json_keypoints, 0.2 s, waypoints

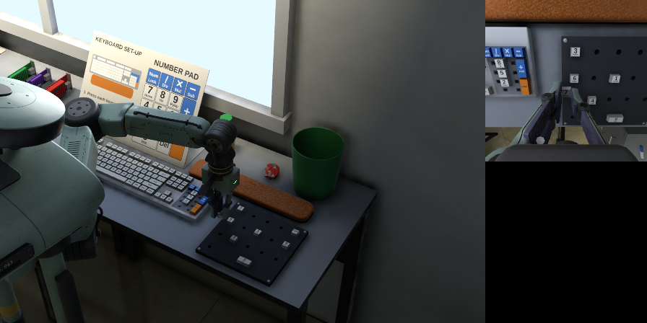R 634 -71 862, 0 -1 -100, 18 -98 1, 15. Base. Camera -333 -977 2169, 57 50 -65, 66 -75 1
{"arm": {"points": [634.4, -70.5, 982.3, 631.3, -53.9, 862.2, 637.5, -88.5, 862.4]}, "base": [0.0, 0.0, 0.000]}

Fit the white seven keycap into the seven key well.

{"arm": {"points": [642.8, -16.7, 980.5, 640.0, -1.2, 860.6, 645.5, -32.1, 860.5]}, "base": [-0.1, 0.0, 0.000]}
